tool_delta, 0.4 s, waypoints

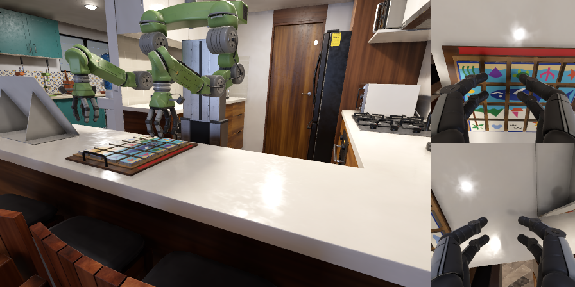R -555 170 1000, 0 100 0, -82 0 57, 53, tips 19 -34 146, 18 34 146, -18 34 146, -18 -34 146. L -190 189 846, -1 100 1, -44 0 -90, 53, tips 18 34 146, 18 -35 146, -18 -34 146, -18 34 147. Base. Camera 1225, 1 26 97, 100 -2 0

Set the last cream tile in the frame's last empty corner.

R500500500500500500499t500500500i500500500m500500500r500500500 L617517488500501500499t500500500i500500501m500500501r500500500 B500500500
